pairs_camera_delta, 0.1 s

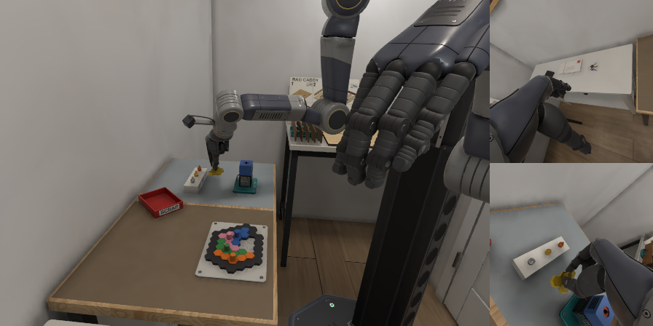R -97 5 903, -2 92 39, -35 -38 86, 0, tips 15 36 124, 17 57 125, 6 45 62, -11 43 56, -22 42 51. L 139 -10 275, -2 92 39, 85 -19 50, 96, tips 15 12 123, 21 -106 124, 4 -106 125, -13 -107 122, -28 -104 102. Base. Camera 443, 3 -92 -39

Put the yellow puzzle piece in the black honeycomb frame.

R: position x=+3 y=-18 z=-16 rotation rx=+0.2 ry=-7.3 rz=-3.2 thumb thumb_x=+2 thumb_y=+14 thumb_z=-5 index index_x=+2 index_y=-15 index_z=-6 middle middle_x=+0 middle_y=+0 middle_z=+0 ring ring_x=+0 ring_y=+0 ring_z=+0 little little_x=+1 little_y=-1 little_z=+1 | L: position x=+0 y=+0 z=+0 rotation rx=+0.0 ry=+0.0 rz=+0.1 | base forward=+0 left=+0 turn_left=+0.0
